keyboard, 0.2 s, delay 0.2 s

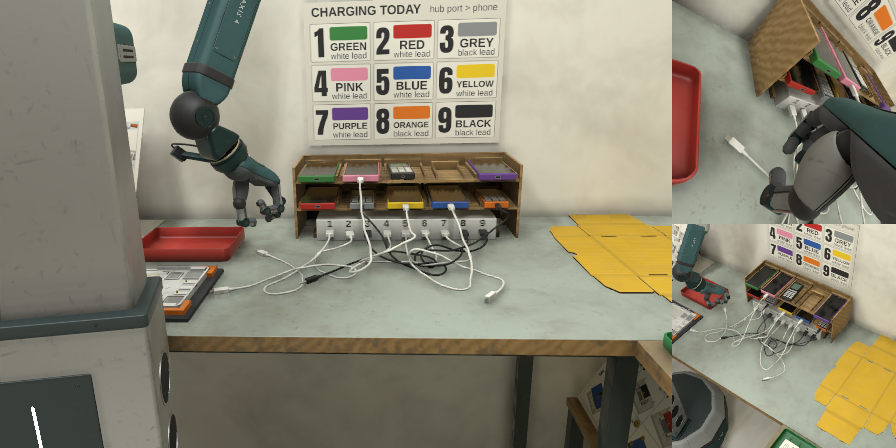R -140 287 960, 6 100 -5, 71 0 70, 11, tips 18 28 107, 18 65 107, 6 43 74. Base. Camera 1178, -1 29 96, 100 3 0

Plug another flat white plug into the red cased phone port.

> a13 f2 s8 k2 q6 l3 x1
